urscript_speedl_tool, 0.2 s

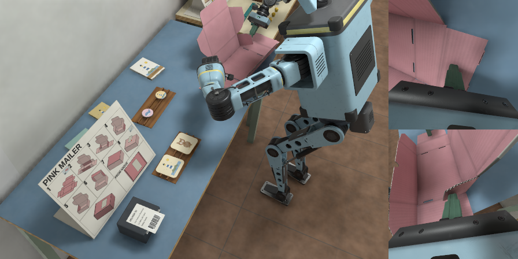R 303 1177 1637, -46 68 -57, -77 0 63, 0. L 110 1226 1284, 19 95 26, -55 32 -77, 0. Base. Camera 2041, 0 77 64, 100 0 0

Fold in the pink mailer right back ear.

speedl(in_tool([0.061, -0.016, 0.038, -0.39, -0.10, 0.37]), a=5) # right
rq_move(255) # right
speedl(in_tool([0.000, 0.000, 0.000, 0.00, 0.00, 0.00]), a=5) # left
rq_move(255) # left
set_base([0.000, 0.000, 0.00])
